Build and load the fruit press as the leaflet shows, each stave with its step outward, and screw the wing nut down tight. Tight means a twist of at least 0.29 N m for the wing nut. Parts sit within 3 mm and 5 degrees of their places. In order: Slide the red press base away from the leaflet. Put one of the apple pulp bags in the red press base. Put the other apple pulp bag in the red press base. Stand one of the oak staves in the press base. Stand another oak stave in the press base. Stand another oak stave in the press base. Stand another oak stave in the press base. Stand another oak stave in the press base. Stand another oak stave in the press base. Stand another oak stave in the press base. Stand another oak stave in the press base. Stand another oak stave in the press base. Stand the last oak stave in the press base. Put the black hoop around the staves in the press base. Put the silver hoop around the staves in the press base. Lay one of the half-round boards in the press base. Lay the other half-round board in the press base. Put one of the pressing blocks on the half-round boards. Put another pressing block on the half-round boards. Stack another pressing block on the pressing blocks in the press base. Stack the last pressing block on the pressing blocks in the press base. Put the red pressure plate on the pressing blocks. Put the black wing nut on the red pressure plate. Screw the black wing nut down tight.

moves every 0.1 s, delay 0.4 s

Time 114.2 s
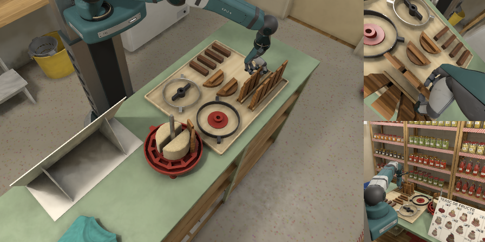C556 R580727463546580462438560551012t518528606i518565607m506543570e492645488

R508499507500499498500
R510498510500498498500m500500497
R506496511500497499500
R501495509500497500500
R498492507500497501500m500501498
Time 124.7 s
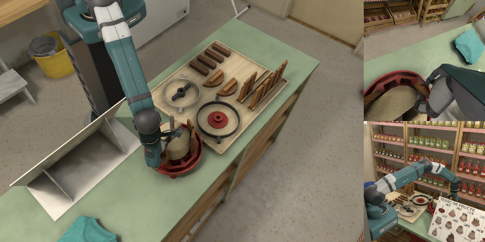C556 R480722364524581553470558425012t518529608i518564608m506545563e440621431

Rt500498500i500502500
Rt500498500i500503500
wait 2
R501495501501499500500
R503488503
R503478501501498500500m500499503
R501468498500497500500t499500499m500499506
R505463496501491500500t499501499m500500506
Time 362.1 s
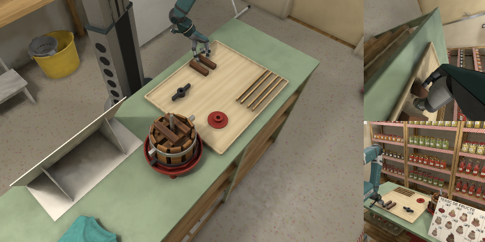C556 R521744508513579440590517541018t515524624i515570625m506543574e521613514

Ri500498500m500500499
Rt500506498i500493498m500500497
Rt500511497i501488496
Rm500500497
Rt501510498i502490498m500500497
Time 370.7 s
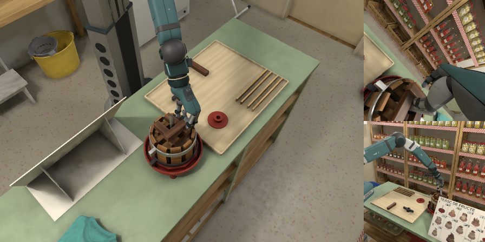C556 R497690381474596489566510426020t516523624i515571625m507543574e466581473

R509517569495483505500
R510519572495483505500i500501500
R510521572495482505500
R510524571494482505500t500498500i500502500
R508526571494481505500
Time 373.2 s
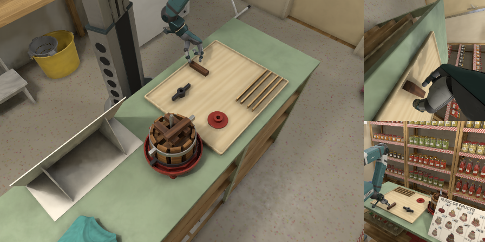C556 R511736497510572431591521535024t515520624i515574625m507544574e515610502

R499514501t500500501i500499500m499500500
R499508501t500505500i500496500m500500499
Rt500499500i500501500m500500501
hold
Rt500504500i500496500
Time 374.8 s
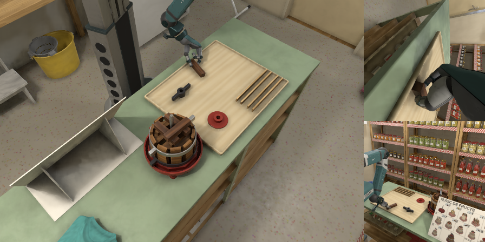C556 R511743498511571431591521535010t516529623i516564624m506543571e516619502

R500494500
R499488500t501511497i501489497m500500497
R499479500
R500472500
R501466500m500501498
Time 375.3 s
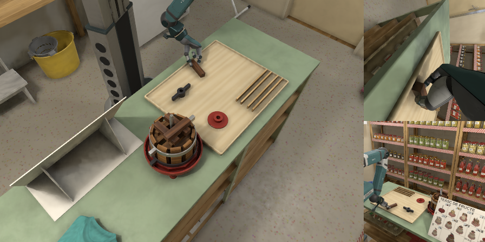C556 R511743498511571431591521535010t516529624i516564625m507544567e516618502

R501462496500501500500
R498462484502507500500
R495463470503513499500
R494466454504519498500
R493468443505522498500
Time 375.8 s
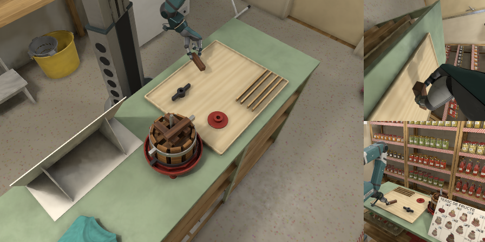C556 R511728498510571431591521535010t516530624i515565625m507544563e514602503

R490469439506524497500
R486468441506523496500
R483468443505522496500
R481469443504521496500
R481470442504521496500
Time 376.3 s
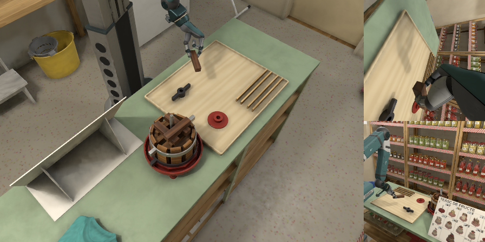C556 R507711475491577437599516505010t516530624i515565625m507545563e494576495

R482469442504520495500
R481469441504519495500
R480470440503518495500
R480472440503517495500
R480474440503517495500t499510498i502488497
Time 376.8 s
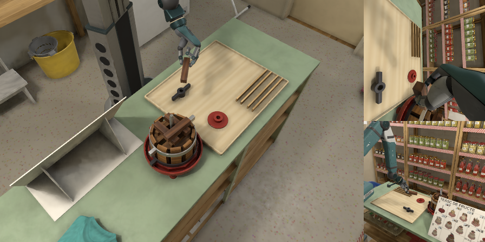C556 R499695447476583450595509469010t516530624i515564625m507545563e473560495

R481475439503516495500
R483477439502515495500
R487483441502513495500
R490492447501510496500
R496506462500506497500t502511497
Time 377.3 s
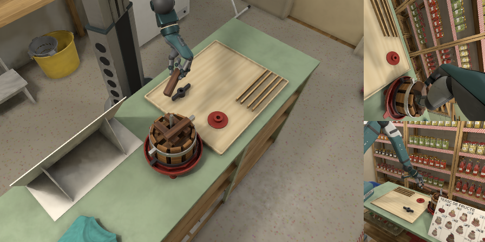C556 R489681417471589464582504442010t515530624i515564625m507545563e461557493

R501518477500503498500
R504521488
R504517494
R503510498
hold
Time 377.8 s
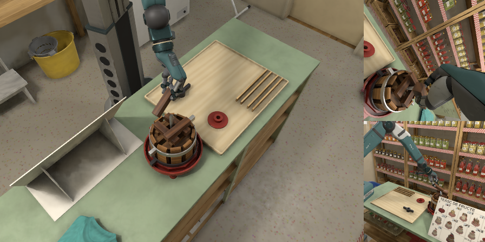C556 R486680394471592472572501430010t515530624i515564625m507545563e460565484

hold
hold
R502501496505502500500
R503503493511505499500
R503505493513506499500
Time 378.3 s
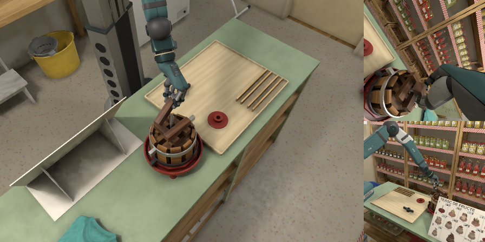C556 R487685393472592471572500430010t515530624i515564625m507545563e461569480

R503507494511505499500
R503509497506503500500
R502511498
R501513500
R500513500500500500500
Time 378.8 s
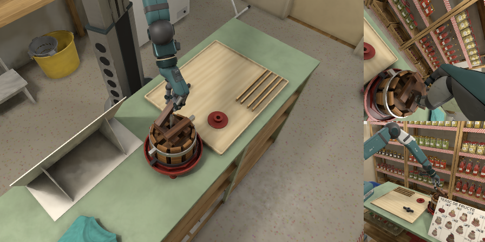C556 R488687391471595488567511426010t515530624i515564625m507545563e462573477

R500512501
R501511501
R501511501
R500511500
R499510500
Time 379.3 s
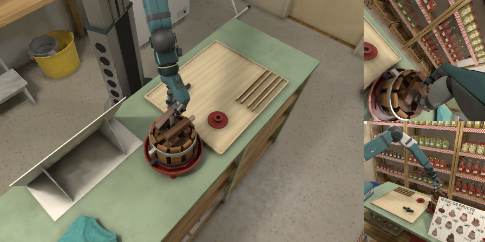C556 R489693390471595490566512426010t515530624i515564625m507545563e463577475

R499508500
hold
R500502501
hold
hold
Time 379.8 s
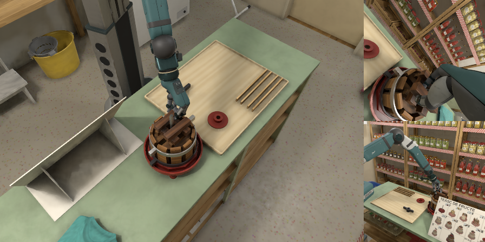C556 R488699391471595490566512426010t515530624i515564625m507545563e463580473

R500499500
R501498500
R500499499
R500499498
R499501498
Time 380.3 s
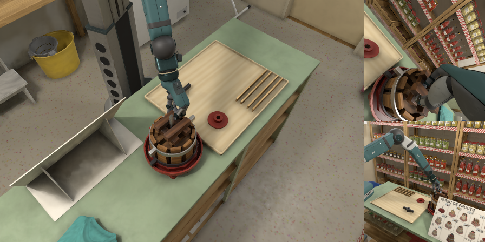C556 R488699391471595490566512426010t515530624i515564625m507545563e463580473

R500502499t500508498i501492498
R500502500t500503499i500497499
Rt500499500i500501500
Rt500497500i500503500
Rt500496500i500504500
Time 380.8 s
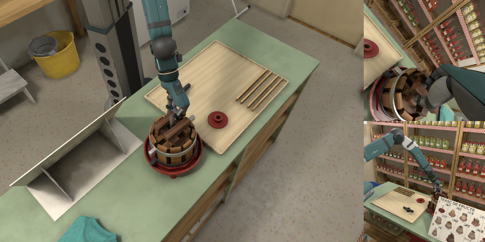C556 R488699390471595490566512426010t515529624i515564625m507545563e463580472

hold
Ri500502500m500499503
Rm500499505
Ri500501500
hold
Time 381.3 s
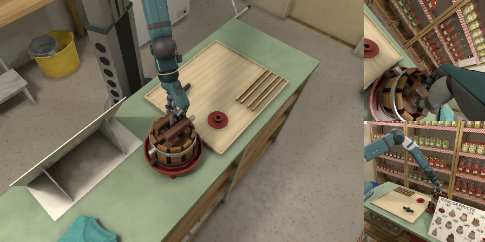C556 R488699390471595490566512426017t515525624i515568625m507545563e464581472

Rm500500502
Rm500499503
Rm500499504
R500499500
R501493502m500500502
R502485505m500501502
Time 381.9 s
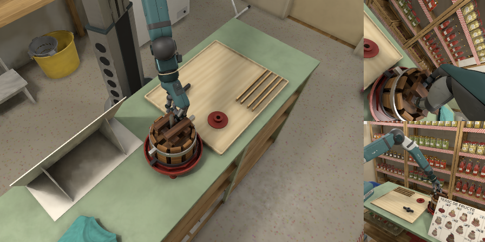C556 R488699390471595490566512426017t515524624i515569625m507543569e463580472

R506476509500499500500
R511472513500499499500
R521481517501500497500m499501501
R531497521501501495500t500494500i500506500
R541514524502502493500
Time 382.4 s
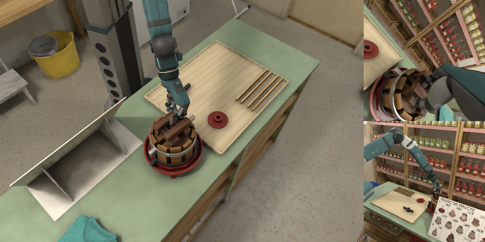C556 R489695391471595490566512426017t515524624i515569625m507543573e463576475

R548526526503503492500t500494500i500506500
R549536526503504491500t500490500i500510500
R548542524503505491500t500494500i500505500
R547545524503505491500t500488500i500511500
R544547525503505491500
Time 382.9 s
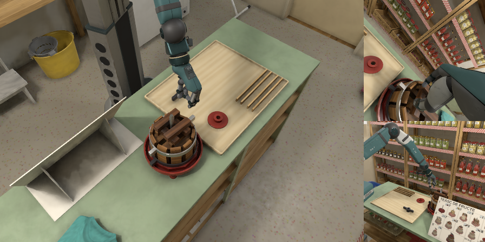C556 R504692401479597492566508425025t515520624i515575625m506544574e470574479

R539547524503504492500
R531547520503503494500
R521542513502502496500i500501500
R511535507501502497500
R504526503
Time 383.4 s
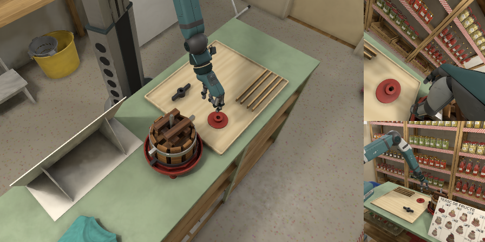C556 R527715414494600499560503420045t515506624i515588625m506544574e484590477

R501519502
R500511501
R500504500
hold
hold
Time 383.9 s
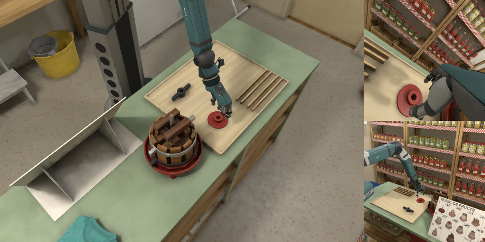C556 R535733419499600502558502418048t515504624i515589625m506544574e490604475

Rt500499500i500501500m500500501
Rt500496501i501505501m500500512
Rt500490500i503511500m499510532
Rt500487499i505511500m498539546
Rt500488498i505510498m499559536
Rm500543517
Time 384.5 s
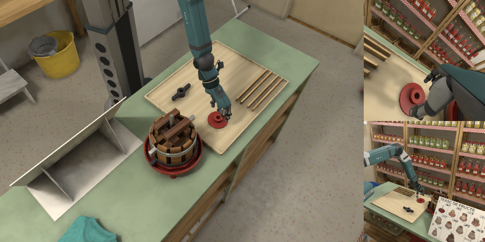C556 R535735419499600502558502419050t515503624i515591626m506543578e490605475

Rm500524501
Rm500511499
Ri500501500
hold
hold
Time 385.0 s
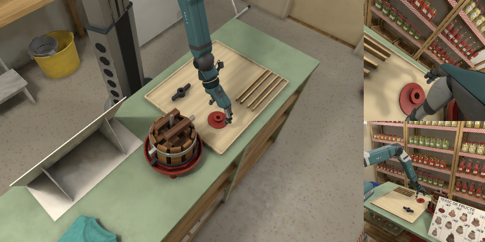C556 R535735419499600502558502419096t515488623i521605624m504599626e490605475

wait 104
Rt500502501i500498501m500498500
Rt500517501i500484501m500487500
Ri500485501
Rt501512501i500489500m500487501
Ri500490499m500488500
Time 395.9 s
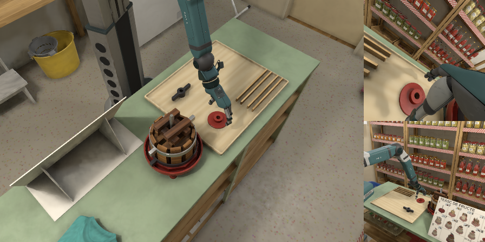C556 R535735419499600502558502419096t515488623i521606624m504606625e490605475

Rt501502499i500489500m500488500
Ri500495500m500495500
Rt500506499i500496500m500495500
Rt500508499
Rt499500500i500499500m500499500
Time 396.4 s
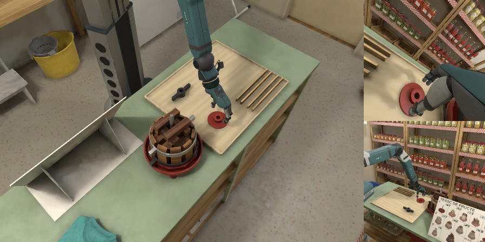C556 R535735419499600502558502419065t516505626i521583625m504584625e490605475

Rt500502500i500496500m500497500
Rt500504500i500499500m500499500
Rt500507500i500497500m500498500
Rt500512498i500494499m500496499
Rt500501500i500501500m499500500
R500503499m500501500
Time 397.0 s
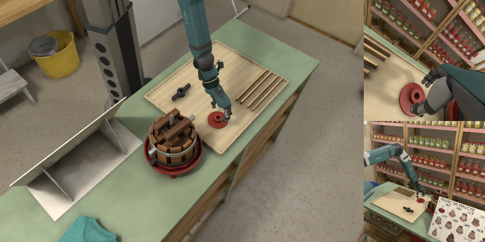C556 R535735419499600502558502419054t515510625i521578625m504579625e490605475

R499508499t500497501i500503501
R499513498t500499500i500501500
R500515497t500502500i500499500m500499500
R499515497t500504500i500498500
R498512499t500509499i500495500m500498500
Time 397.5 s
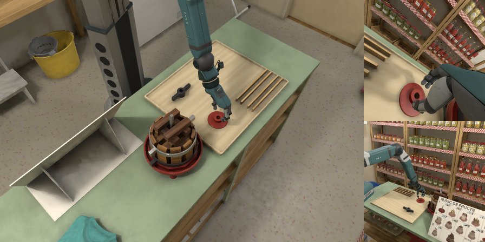C556 R535735419499600502558502419048t515516625i521578625m504578625e490606475

R498507500t500504500i500498500m500499500
Rt500498500m500499500
Rt500496500i500501500m500499500
Rt500499500i500495500m500495500
hold
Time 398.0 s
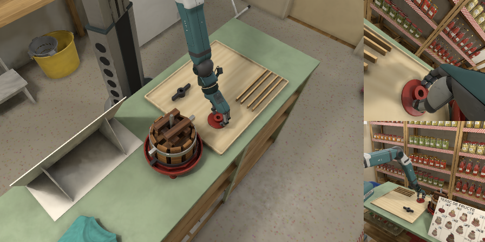C556 R534742418499600502558502418040t515521624i521575625m504577625e490612473

Rt500501500i500495500m500495500
Rt500499500i500495500m500495500
Rt500499500i500495500m500495500
Ri500500499m500495500
R500500500500500500500i500501500m500495500
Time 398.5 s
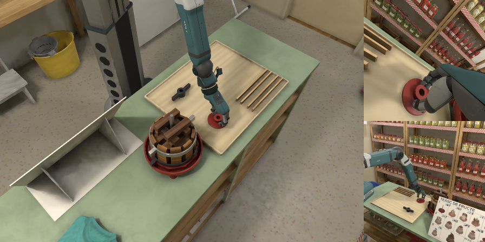C556 R534743418499600502558502418037t515519624i521570625m504572625e490612473

Rm500495500
Rt500506499i500496499m500499499
Rt501511499i500492499m500499499
Rt500508499i500495499
R500500500i500496499m500498499
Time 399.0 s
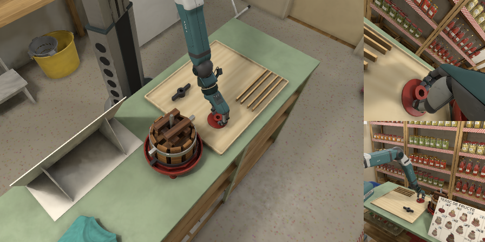C556 R534742418499600502558502418035t515518624i521570626m504566626e490613473

Rt501508499i499495499m500497499
Rt501510498i499494498
Rm500497499
Rt501512498i500492498m500495499
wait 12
R500494500
R501488499
R502479498
R501473499t501514497i499491498
R498465499t501516497i499490498m500495498
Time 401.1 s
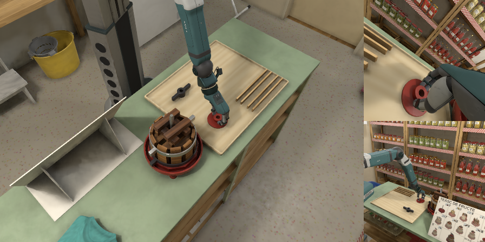C556 R534743418499600502558502418031t515520624i521567625m504565625e490612474

R493460498500501500500i500489497
R485454491500503500500i500489497
R479451485500505500500
R474450480500506500500
R470451478501507500500
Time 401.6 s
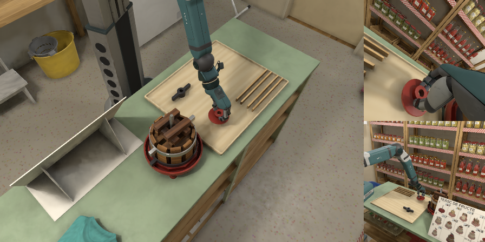C556 R534730417499600501558502418030t515521624i521567626m504565625e488599475

R468452475501507500500
R467452473500507500500
R466452471500507500500
R466453470500508500500
R466454471500508500500
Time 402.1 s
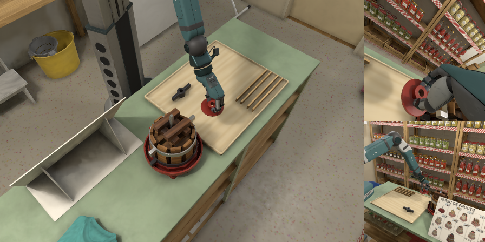C556 R522706409500600502549502413030t515521624i521567625m504565625e477581478

R466456473500507500500
R464461473500507501500
R464471473500507501500
R468487476500506500500
R474501480500505500500
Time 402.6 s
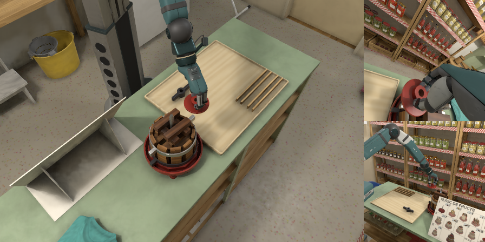C556 R505682394500600501537501407030t515521624i521567625m504565625e465570481

R481511486500504500500
R488513491
R494509496
hold
R499499500500500500500
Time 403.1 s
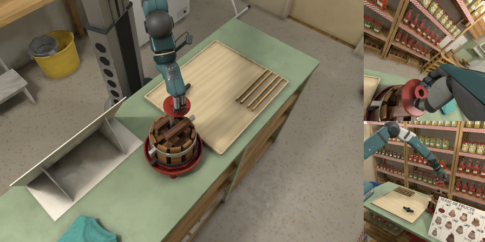C556 R490675382500600502527502404030t515521624i521567625m504565625e459572477

hold
hold
R500500499
R500502498
R500504498
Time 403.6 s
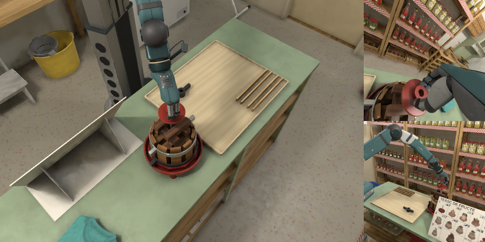C556 R488678380500600502525502403030t515521624i521567625m504565625e459573476

R500505498
R499505499
R499504500
hold
R500500500
